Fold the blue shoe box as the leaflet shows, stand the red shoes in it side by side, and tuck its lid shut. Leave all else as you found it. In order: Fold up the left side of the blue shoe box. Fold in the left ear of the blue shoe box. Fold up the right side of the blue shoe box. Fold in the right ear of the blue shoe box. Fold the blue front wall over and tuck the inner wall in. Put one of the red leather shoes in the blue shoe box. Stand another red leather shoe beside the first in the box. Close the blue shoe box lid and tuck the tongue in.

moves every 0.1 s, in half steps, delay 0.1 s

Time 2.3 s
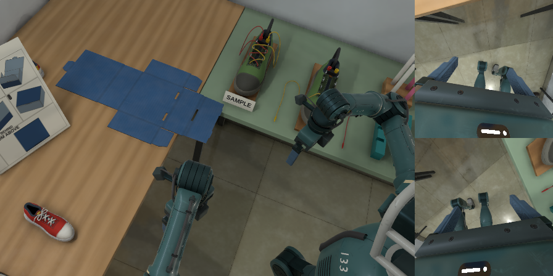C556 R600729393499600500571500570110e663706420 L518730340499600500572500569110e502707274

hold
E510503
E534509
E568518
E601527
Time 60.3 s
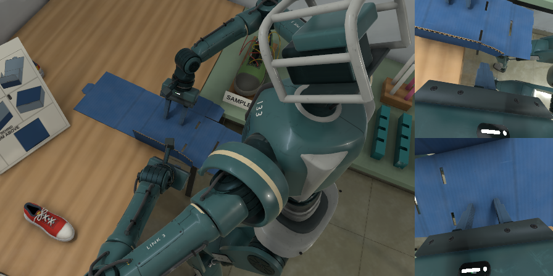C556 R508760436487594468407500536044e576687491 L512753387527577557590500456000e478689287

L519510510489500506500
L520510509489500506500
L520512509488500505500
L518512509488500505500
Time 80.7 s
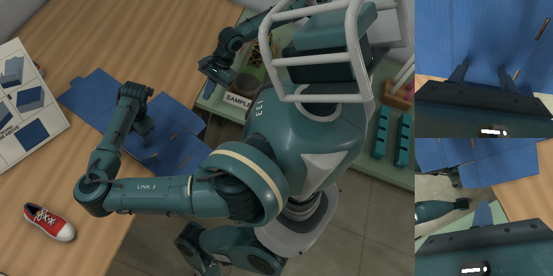C556 R534750453477593470420500561000e612680500 L479761415500600500578500438065e467702342

hold
L500504500
hold
L499506498
hold
L500500500
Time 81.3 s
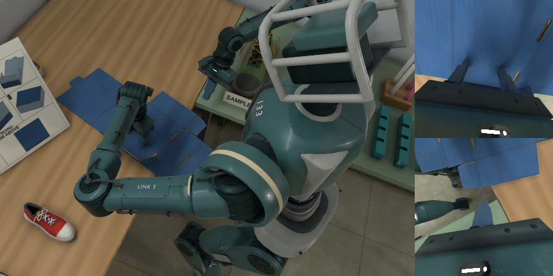C556 R534750453477593470420500561000e612680500 L479761416500600501579500438065e467703342

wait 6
L500504500
L500508500
L500512500
hold
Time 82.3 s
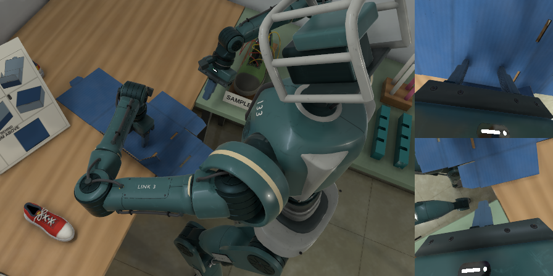C556 R534750453477593470420500561000e612680500 L479761416500600501579500438065e467703342

hold
L500510500
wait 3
R488516492
R478532482498500501500
R477540478
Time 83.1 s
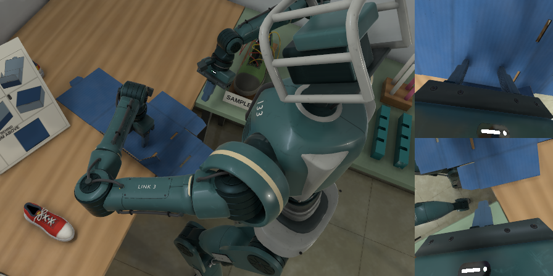C556 R532753451477592469420500561000e609682500 L479761416500600501579500438065e467703342

R479538481498500501500
R485534489
R491532495498500501500
R494530499
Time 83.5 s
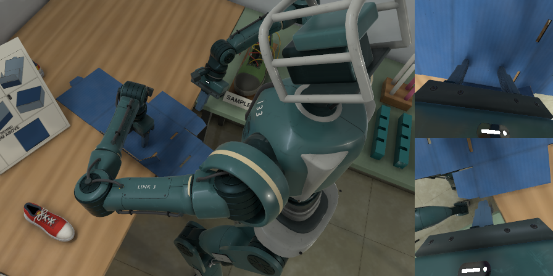C556 R529760448477592469420500560000e604687499 L479761416500600501579500438065e467703342

R496528501
R498526501
R500524503
R500516500
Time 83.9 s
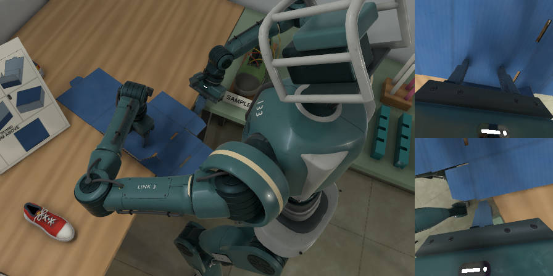C556 R528766448476592468420500560000e603689499 L479761416500600501579500438065e467703342

hold
R500500500
hold
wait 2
R495500497
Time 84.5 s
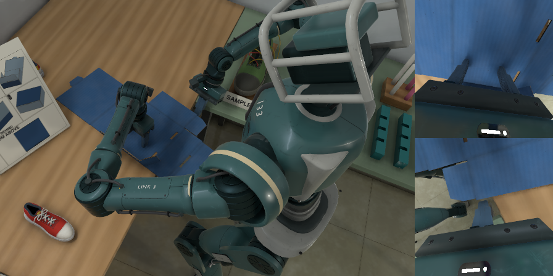C556 R528767448476592468420500560000e603690499 L479761416500600501579500438065e467703342

R492500494
R491498492
R493496495
R495490497498500501500
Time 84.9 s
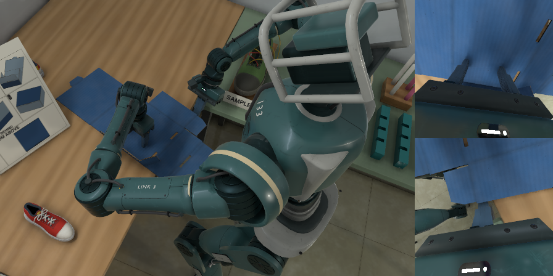C556 R527766447476592469420500560000e601690498 L479761416500600501579500438065e467703342

R497486497497500503500
R497484497494500505500
R497480497489500509500
R495478494486500511500
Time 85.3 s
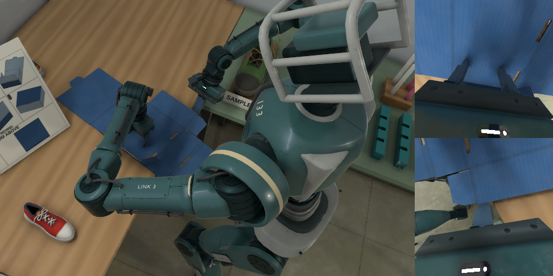C556 R527763446473589464420500560000e604689499 L479761416500600501579500438065e467703342

R492478494486500511500e520494502
R488478492486500511500
R482476491485500513500 L500508500
R477476491486500511500 L500510500
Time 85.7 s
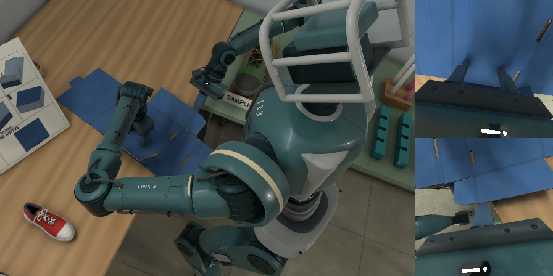C556 R525758445466583455420500560000e608689499 L479761416500600500579500439065e467703342

R471476490488500510500
R467478491489500509500
R464480494492500506500
R462482495495500504500
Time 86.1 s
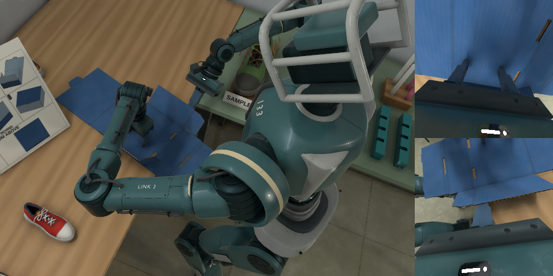C556 R519753443462577449420500560000e606690499 L479761416500600501579500439065e467703342

R463484496
R463486496
R466486494
R467490491
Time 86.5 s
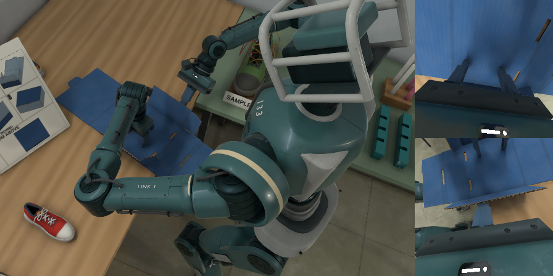C556 R512750442461577449420500560000e600690498 L479761416500600501579500439065e467703342

R465492490
R466496487
R469500484e465498495
R473504483
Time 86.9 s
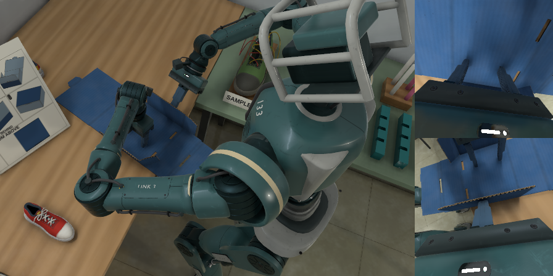C556 R505749439461576449420500560000e594690497 L479761416500600501579500439065e467703342

R478508482
R479510484
R482512484502500499500
R484512484506500495500
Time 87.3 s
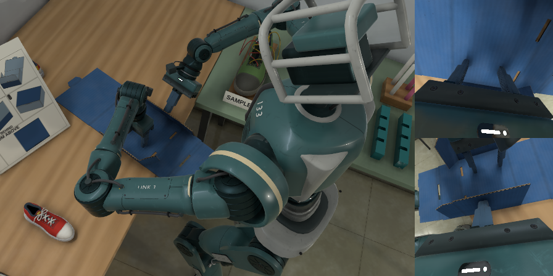C556 R502751436462577449420500560000e588691496 L479761416500600501579500439065e467703342

R487514487512500490500
R490514490512502490500
R491512495512502493500
hold
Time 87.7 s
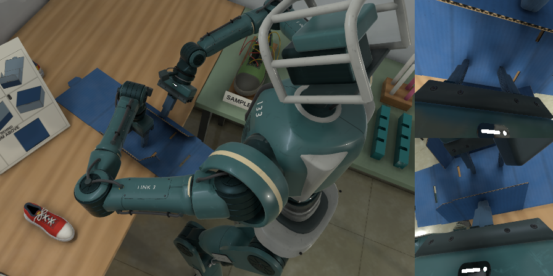C556 R499753433466583456420500560000e581689494 L479761416500600501579500439065e467703342

hold
hold
R498504501502500499500
R497506500503500497500
R497508497505500496500
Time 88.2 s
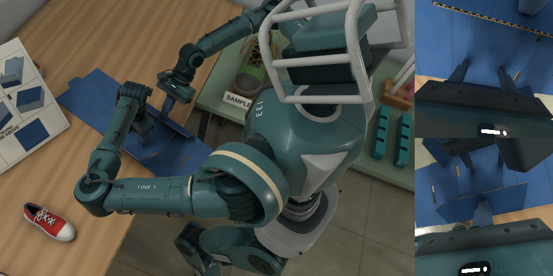C556 R499753433467584457420500560000e580688493 L479761416500600501579500439065e467703342

R495508497506500495500
R495508497505500493500
R496508498505500496500
R496508498503500497500
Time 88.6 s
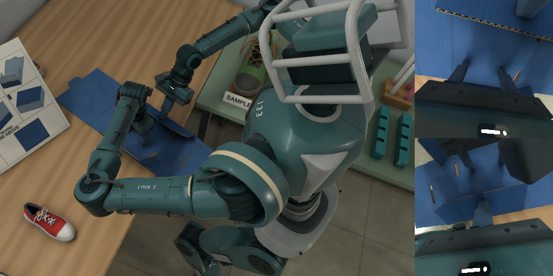C556 R499754433470586460420500560000e577687492 L479761416500600501579500439065e467703342

R496508498503500497500
R495508497503500497500
R495510497503500497500
hold
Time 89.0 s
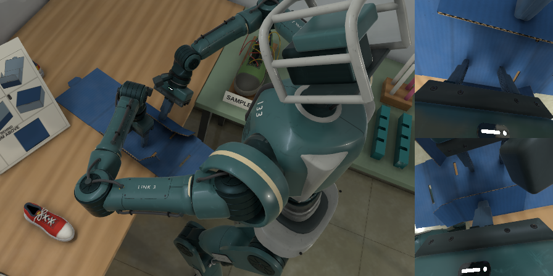C556 R499754432471588462420500560000e576687491 L479761416500600500579500439065e467703342

R498500501500500500500
hold
hold
hold
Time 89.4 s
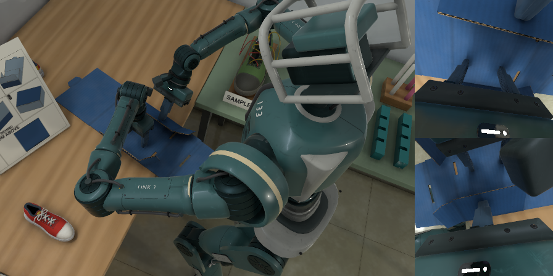C556 R499754432472588462420500560000e576687491 L479761416500600501579500439065e467703342

hold
hold
hold
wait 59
R500500503494500505500
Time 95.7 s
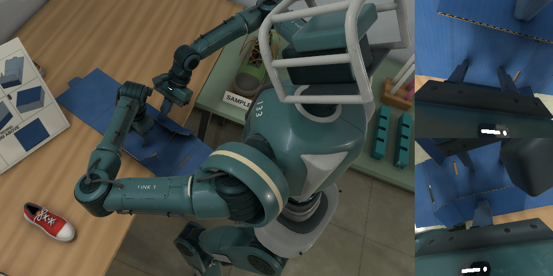C556 R499754432472588462420500560000e576687491 L479761416500600501579500439065e467703342

R501498504488500510500
R505494509485500513500
R510490512485500513500
R516490513485500513500
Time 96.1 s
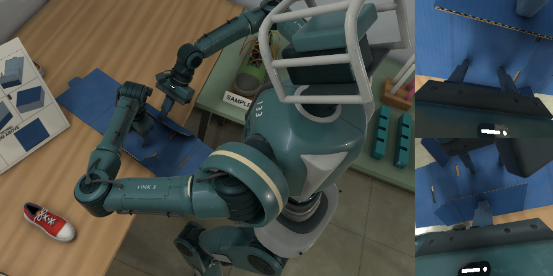C556 R499753434466582454420500560000e583690494 L479761416500600501579500439065e467703342

R520490512488500510500
R525490511491500505500
R529490513
R532494510
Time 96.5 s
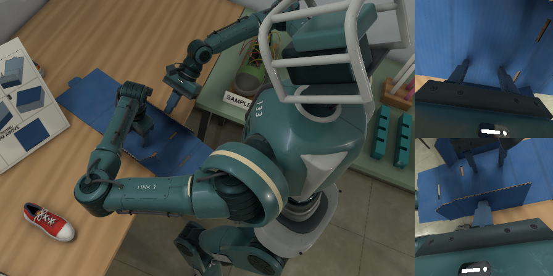C556 R504750436461576448420500560000e592691497 L479761416500600501579500439065e467703342

R535498508
R541500503
R546502499
R543506501503498497500e531488506
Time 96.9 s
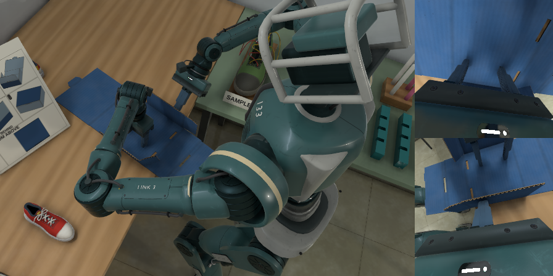C556 R512749437461576448420500560000e600690498 L479761416500600501579500439065e467703342

R539510504505498496500
R533510502505500496500
R530512496506500495500
R526512491508500494500
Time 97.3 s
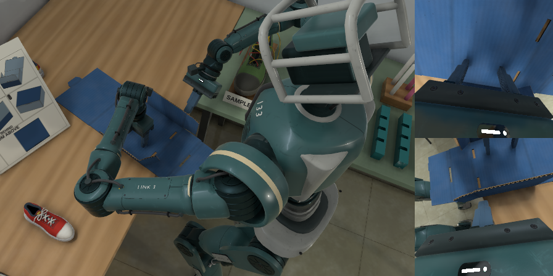C556 R520751438463578450420500559000e605689499 L479761416500600501579500439065e467703342

R525514487509500492500
R526516484509500492500
R522516482509500492500
R512516477510500490500
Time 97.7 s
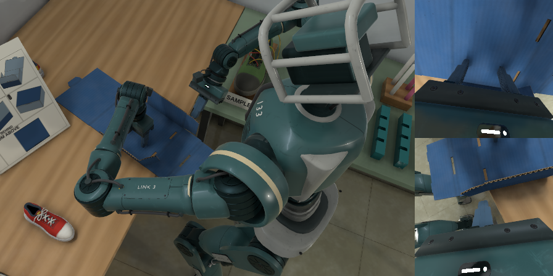C556 R526754435467583456420500559000e604689499 L479761416500600501579500439065e467703342

R502514475510498487500
R499510483
R498504494503500497500
hold
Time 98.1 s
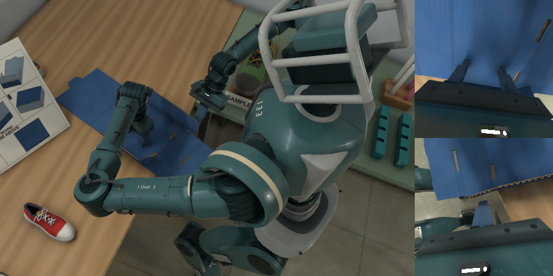C556 R527757431473588460419502559000e598689498 L479761416500600501579500439065e467703342

R500500500
R499500498
R497502490
R495504481501500502500
